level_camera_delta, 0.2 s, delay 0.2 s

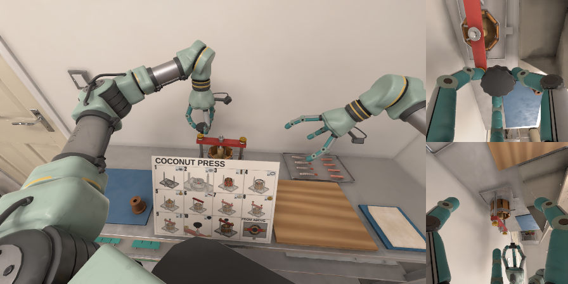R 320 354 428, -50 83 24, -75 -28 -60, 130, tips 0 -73 147, 63 36 147, -63 36 147. L -39 348 506, -1 100 -1, 35 -1 -94, 49, tips 0 34 146, 27 -16 146, -28 -16 146. Base. Head 26 40. Camera 639, 0 65 76, 100 0 0

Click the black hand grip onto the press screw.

R501500500500500500499t500500499i500500500m501500500 L576531538501502500485t500483494i479513491m521512491 B500500500
